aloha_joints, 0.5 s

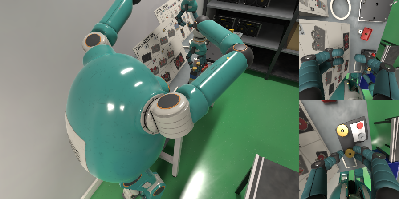R joints 107 22 -78 72 99 -88 154, 474 73 989, -1 1 -100, 15 -99 -2, 24, tips 0 -22 146, 12 17 147, -12 21 147. L joints 119 54 -102 56 -61 92 -45, 587 264 1111, -1 0 -100, 37 -93 0, 23, tips 0 21 129, 12 -19 130, -12 -19 130. Torso joints 475. Base. Camera -222 -502 1619, 40 59 -70, 80 -60 -4
[2.078, 0.942, -1.780, 0.981, -1.062, 1.612, -0.784, 0.18, 0.000, 0.021, 0.129, 0.012, -0.019, 0.130, -0.012, -0.019, 0.130, 1.863, 0.386, -1.358, 1.264, 1.725, -1.528, 2.683, 0.19, 0.000, -0.022, 0.146, 0.012, 0.017, 0.147, -0.012, 0.021, 0.147, 0.475, 0.000, 0.000, 0.000]

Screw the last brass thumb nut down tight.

[2.081, 0.944, -1.779, 0.985, -1.062, 1.612, -0.782, 0.18, 0.000, 0.021, 0.129, 0.012, -0.019, 0.130, -0.012, -0.019, 0.130, 1.861, 0.397, -1.321, 1.281, 1.710, -1.560, 1.611, 0.25, 0.000, -0.025, 0.146, 0.012, 0.024, 0.147, -0.012, 0.024, 0.147, 0.474, 0.000, 0.000, 0.000]
